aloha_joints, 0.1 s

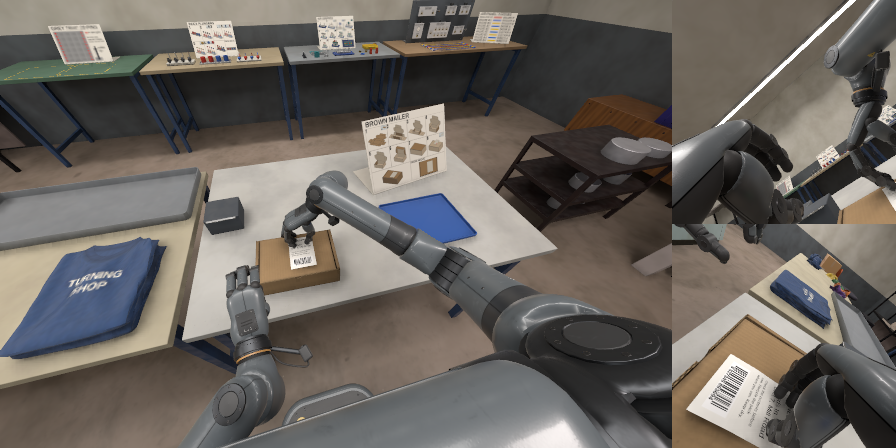R joints 38 26 -37 90 68 -74 -37, 562 -16 895, -4 1 -100, 13 99 0, 23, tips 17 27 123, 25 67 125, 6 67 124, -14 67 121. L joints -26 34 -47 144 94 55 -98, 404 101 984, 85 8 -52, -52 -7 -85, 31, tips 17 -23 124, 26 -70 124, 6 -70 125, -15 -71 121. Torso joints 708. Base. Head -14 49. Camera 123 -20 1460, 64 -16 -75, -25 -97 0
[-0.452, 0.598, -0.827, 2.508, 1.646, 0.958, -1.716, 0.32, 0.017, -0.023, 0.124, 0.026, -0.070, 0.124, 0.006, -0.070, 0.125, -0.015, -0.071, 0.121, 0.656, 0.456, -0.647, 1.569, 1.191, -1.291, -0.651, 0.24, 0.017, 0.027, 0.123, 0.025, 0.067, 0.125, 0.006, 0.067, 0.124, -0.014, 0.067, 0.121, 0.708, 0.000, 0.000, 0.000, -0.251, 0.852]

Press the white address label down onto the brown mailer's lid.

[-0.448, 0.596, -0.820, 2.506, 1.658, 0.955, -1.722, 0.33, 0.017, -0.023, 0.124, 0.025, -0.070, 0.124, 0.006, -0.070, 0.124, -0.015, -0.071, 0.121, 0.661, 0.447, -0.656, 1.538, 1.194, -1.293, -0.659, 0.31, 0.017, 0.027, 0.123, 0.025, 0.067, 0.125, 0.006, 0.080, 0.129, -0.015, 0.067, 0.121, 0.708, 0.000, 0.000, 0.000, -0.252, 0.852]
